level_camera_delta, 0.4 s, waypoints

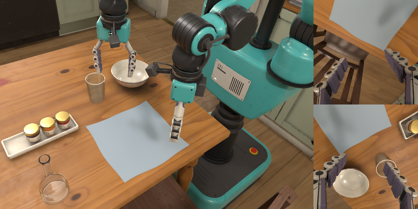R -86 488 665, 0 100 0, -100 0 9, 83. L 95 502 469, 1 100 0, 18 0 98, 83. Camera 657, 6 68 73, 100 -9 0

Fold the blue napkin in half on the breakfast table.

R523560464499439500492 L454550509500565500492
